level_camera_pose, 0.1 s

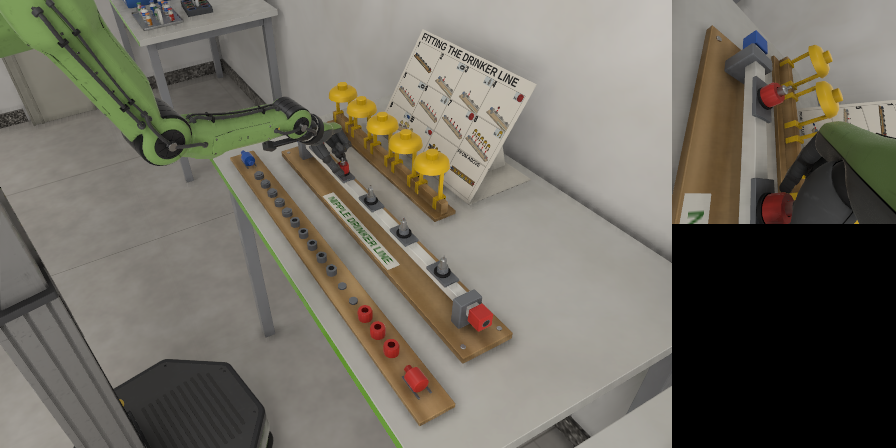R -32 689 1059, 46 88 -8, 17 0 98, 20, tips 15 22 124, 15 71 125, 6 43 74, -10 40 66. Base. Camera 786, -4 63 77, 100 7 0
R492672515546588492517500598020t500500500i500500500m500500500r500500500 B500500500

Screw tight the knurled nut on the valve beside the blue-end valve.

R492672515546589492517500598018t500502500i500497500
